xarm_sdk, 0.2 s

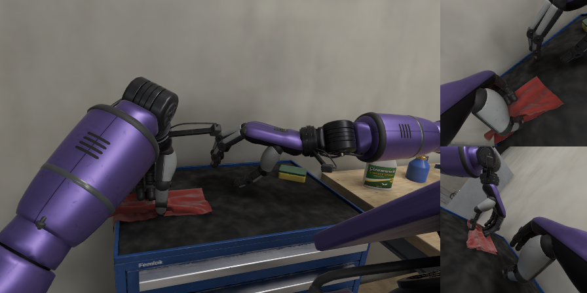R 793 259 71, 33 52 -79, 42 67 62, 70, tips 26 33 218, 37 130 219, 7 130 219, -22 131 213, -48 135 191. L 734 478 26, 1 0 -100, -100 0 -1, 56, tips 27 -44 216, 36 -125 219, 7 -127 219, -22 -122 213, -49 -125 191. Camera 12 541 431, 90 -29 -32, -29 -96 5
right.set_servo_cartesian([793.5, 258.7, 71.2, 142.0, 0.4, 147.8])
right.set_gripper_position(357)
right.move_thumb(26.1, 33.4, 217.9)
right.move_index(36.9, 129.9, 219.3)
right.move_middle(7.1, 130.2, 219.0)
right.move_ring(-21.6, 131.5, 212.7)
right.move_little(-48.4, 134.6, 191.4)
left.set_servo_cartesian([733.7, 478.2, 25.8, -179.5, -0.2, -90.0])
left.set_gripper_position(281)
left.move_thumb(26.6, -44.0, 216.4)
left.move_index(36.4, -124.6, 218.8)
left.move_middle(7.1, -127.0, 218.5)
left.move_ring(-21.7, -121.5, 213.0)
left.move_little(-48.6, -125.2, 191.3)

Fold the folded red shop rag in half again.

right.set_servo_cartesian([793.7, 259.0, 70.9, 142.0, 0.4, 147.9])
right.set_gripper_position(356)
right.move_thumb(26.2, 33.9, 217.9)
right.move_index(36.8, 129.6, 219.3)
right.move_middle(7.1, 129.4, 219.0)
right.move_ring(-21.6, 130.7, 212.7)
right.move_little(-48.3, 134.0, 191.4)
left.set_servo_cartesian([732.4, 478.6, 21.2, -180.1, 0.0, -90.1])
left.set_gripper_position(295)
left.move_thumb(26.8, -40.5, 217.6)
left.move_index(36.1, -124.5, 219.3)
left.move_middle(7.1, -126.7, 218.6)
left.move_ring(-21.8, -121.8, 213.0)
left.move_little(-48.6, -125.6, 191.3)
